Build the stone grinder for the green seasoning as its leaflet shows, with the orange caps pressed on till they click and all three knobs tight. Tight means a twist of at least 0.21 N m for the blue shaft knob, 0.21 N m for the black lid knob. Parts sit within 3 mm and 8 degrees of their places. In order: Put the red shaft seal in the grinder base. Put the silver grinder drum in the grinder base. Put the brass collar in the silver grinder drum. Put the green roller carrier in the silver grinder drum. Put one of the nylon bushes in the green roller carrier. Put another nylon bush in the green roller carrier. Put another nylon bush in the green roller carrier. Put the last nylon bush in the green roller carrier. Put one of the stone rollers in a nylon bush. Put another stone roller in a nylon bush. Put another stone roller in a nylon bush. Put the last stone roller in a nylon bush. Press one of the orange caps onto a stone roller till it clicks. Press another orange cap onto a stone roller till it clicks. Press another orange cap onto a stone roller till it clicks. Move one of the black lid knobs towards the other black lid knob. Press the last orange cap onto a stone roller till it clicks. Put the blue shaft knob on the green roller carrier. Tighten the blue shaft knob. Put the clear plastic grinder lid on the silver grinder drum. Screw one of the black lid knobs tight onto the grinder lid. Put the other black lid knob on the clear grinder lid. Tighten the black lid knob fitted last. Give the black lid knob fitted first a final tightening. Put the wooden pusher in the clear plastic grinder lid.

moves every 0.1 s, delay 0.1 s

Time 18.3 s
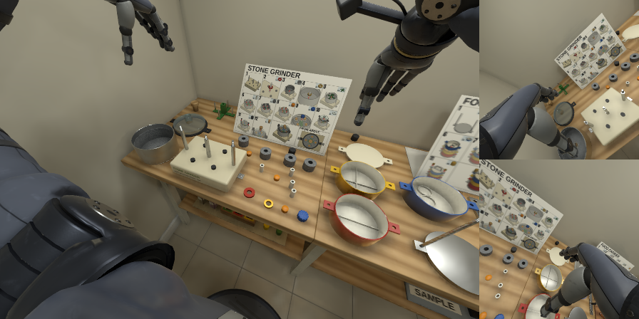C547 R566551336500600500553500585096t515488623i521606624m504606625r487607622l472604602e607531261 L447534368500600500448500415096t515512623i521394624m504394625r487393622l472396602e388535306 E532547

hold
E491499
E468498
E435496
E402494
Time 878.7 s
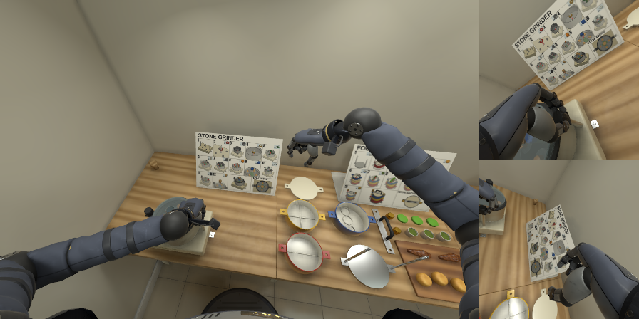C549 R551615350500600500428500570027t514518624i515575626m506544574r490540566l478539560e619588278 L463665320500600500495500400017t516471624i524442625m506437625r489458556l478458551e388606263 E500549

L499500501500504500500
L499500501500504500500
L499500501500505500500
L499500501500505500500t499466485r500499500
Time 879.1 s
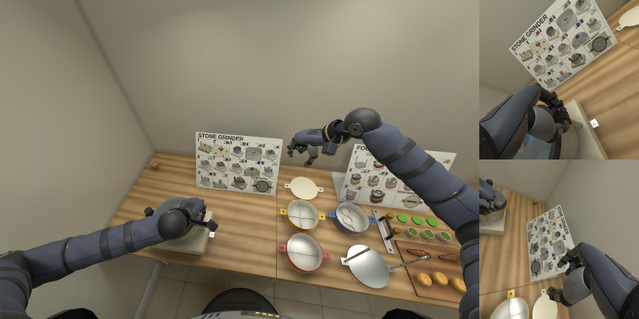C549 R551615350500600500428500570027t514518624i515575626m506544574r490540566l478539560e619588278 L463665320500600500489500401017t517471624i524442625m505437625r489458556l478458551e387605263 E500549

L499499501500505500500
L499500501500505500500
L499500501500505500500
L499500501500505500500
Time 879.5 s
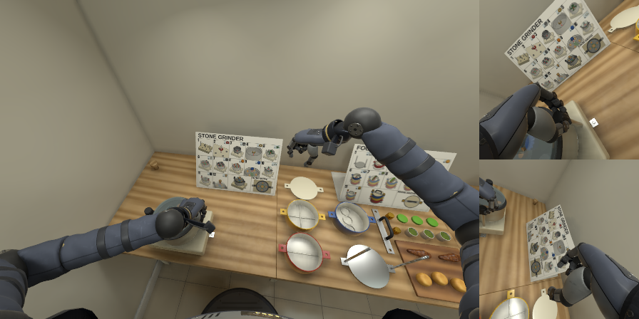C549 R551615350500600500428500570027t514518624i515575626m506544574r490540566l478539560e619588278 L463665320500600499482499402017t516471624i524442625m505437625r490457556l478458551e385603264 E500549

L499500501501505500500
L499500501501505500500
L499500501500505500500
L499500501500505500500
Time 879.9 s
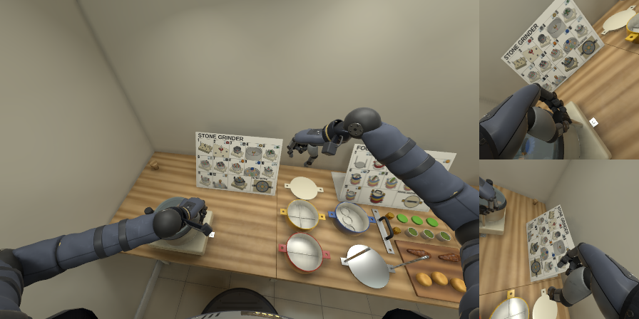C549 R551615350500600500428500570027t514518624i515575626m506544574r490540566l478539560e619588278 L463665320500600500475500403017t516471624i524442625m505437625r490457556l478458551e384602264 E500549

L499500501500505500500t498466485i497515494
L499499501500505500500
L499499502500505500500
L499500502500505500500
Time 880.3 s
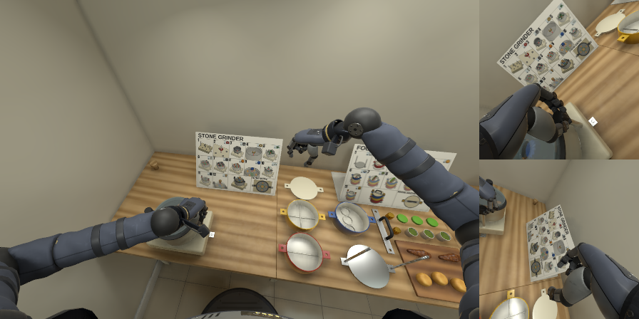C549 R551615350500600500428500570027t514518624i515575626m506544574r490540566l478539560e619588278 L463665319500600500468500405017t516471624i524442625m505437625r490457556l478458551e383600264 E500549

L498500502501505500500
L498499502500505500500
L499499502500505500500
L499500502500505500500
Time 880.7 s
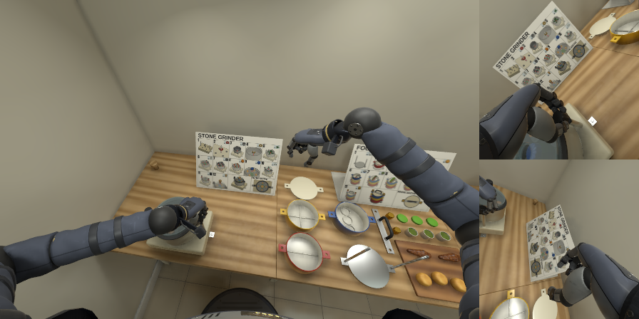C549 R551614350500600500428500570027t514518624i515575626m506544574r490540566l478539560e619588278 L463665320500600499461499408017t516471624i524442625m505437625r490457556l478458551e382599264 E500549

L499499502501505500500
L498499502501505500500t497466485i497514494
L499500503500505500500
L499500503500505500500
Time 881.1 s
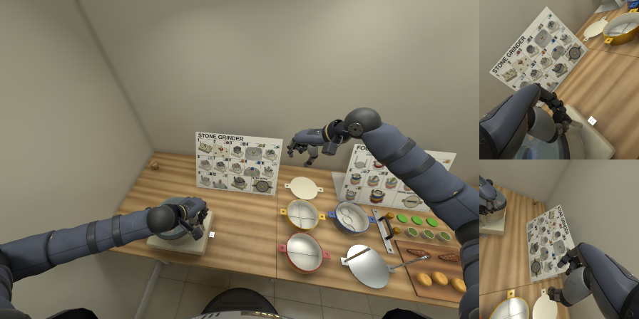C549 R551614350500600500428500570027t514518624i515575626m506544574r490540566l478539560e619588278 L463665320500600500454500411017t515471624i523442625m505437625r490457556l478458551e381597265 E500549

L498499503500505500500
L498500503500505500500
L498500503501505500500
L498499503501504500500
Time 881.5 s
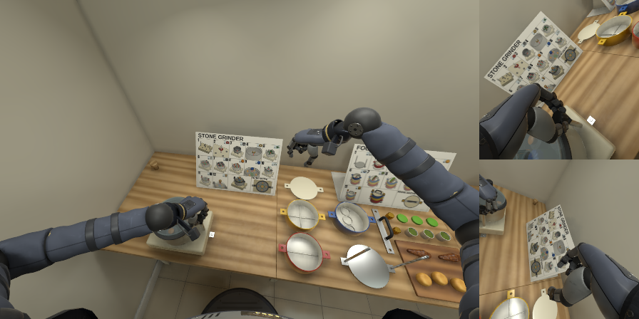C549 R551614350500600500428500570027t514518624i515575626m506544574r490540566l478539560e619588278 L463665319500600499449500414017t515472624i523442625m505437625r490457556l478458551e381596265 E500549

L498499503500504501500
L498500503500505501500
L498500503501505500500e498492505
L498499503501505500500e498492505
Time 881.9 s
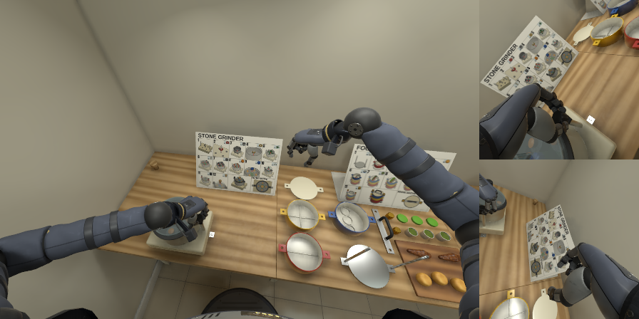C549 R551614350500600500428500570027t514518624i515575626m506544574r490540566l478539560e619588278 L463665319500600499443499418017t515471624i523442625m505437625r490457556l478458551e380594266 E500549

L498499504500505500500e498495503
Le499497502
hold
L498499504501501500500
